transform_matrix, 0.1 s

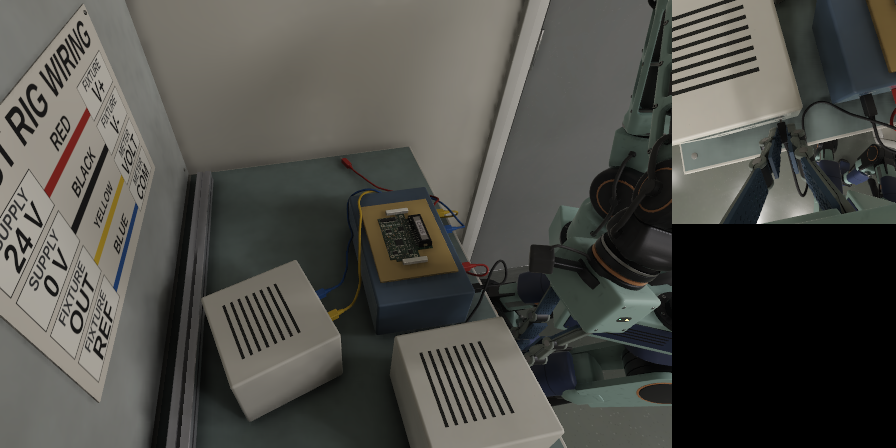R 201 332 909, 28 15 -95, 47 -88 0, 11. Base. Camera 344 666 1447, 24 -66 -71, -95 -30 -4
matrix: 0.837 0.467 0.284 0.201 0.443 -0.884 0.148 0.332 0.320 0.002 -0.947 0.909; gripper: 0.011
base: 0.000 0.000 0.000

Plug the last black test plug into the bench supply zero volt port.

matrix: 0.832 0.467 0.300 0.207 0.440 -0.884 0.156 0.335 0.338 0.002 -0.941 0.909; gripper: 0.000
